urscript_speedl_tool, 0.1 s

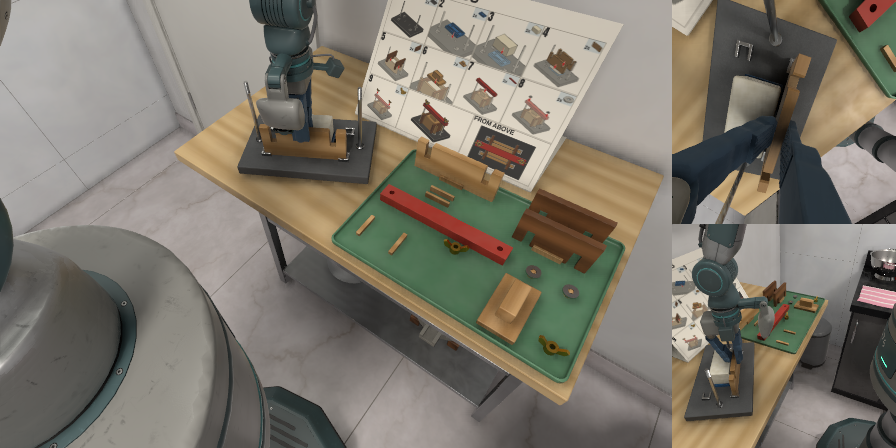R -93 521 614, -1 100 -2, -16 -2 -99, 11. Camera 1412, -4 80 60, 100 5 0

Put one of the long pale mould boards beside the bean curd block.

speedl(in_tool([0.000, 0.000, 0.000, 0.00, 0.00, 0.00]), a=5)
rq_move(184)
